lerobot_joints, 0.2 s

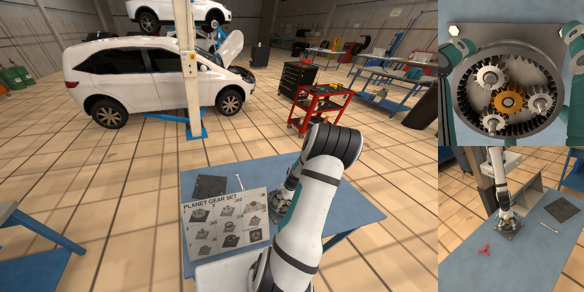R joints 42 35 117 0 28 11, 403 -311 70, 0 0 -100, 60 -80 0, 130, tips 0 -74 147, 89 -29 145, 42 56 146, -45 60 146, -94 -31 143. Torso joints 805. Base. Camera 25 165 883, 76 -18 -63, -23 -97 0
{"j1.pos": 42.2, "j2.pos": 34.9, "j3.pos": 116.6, "j4.pos": 0.1, "j5.pos": 28.3, "j6.pos": 10.8, "grip.pos": 82, "thumb_x.pos": 0.0, "thumb_y.pos": -74.0, "thumb_z.pos": 147.1, "index_x.pos": 89.2, "index_y.pos": -29.1, "index_z.pos": 144.7, "middle_x.pos": 42.4, "middle_y.pos": 56.1, "middle_z.pos": 146.2, "ring_x.pos": -44.9, "ring_y.pos": 60.2, "ring_z.pos": 145.9, "little_x.pos": -94.2, "little_y.pos": -30.7, "little_z.pos": 143.2, "t1.pos": 805.0, "forward.pos": 0.0, "left.pos": 0.0, "turn_left.pos": 0.0}

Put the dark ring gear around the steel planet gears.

{"j1.pos": 42.1, "j2.pos": 34.8, "j3.pos": 116.7, "j4.pos": 0.1, "j5.pos": 28.4, "j6.pos": 11.0, "grip.pos": 87, "thumb_x.pos": 0.0, "thumb_y.pos": -77.4, "thumb_z.pos": 146.9, "index_x.pos": 91.0, "index_y.pos": -29.1, "index_z.pos": 143.8, "middle_x.pos": 44.1, "middle_y.pos": 59.5, "middle_z.pos": 146.2, "ring_x.pos": -47.5, "ring_y.pos": 62.8, "ring_z.pos": 145.9, "little_x.pos": -95.2, "little_y.pos": -30.8, "little_z.pos": 142.3, "t1.pos": 805.0, "forward.pos": -0.1, "left.pos": 0.0, "turn_left.pos": 0.0}
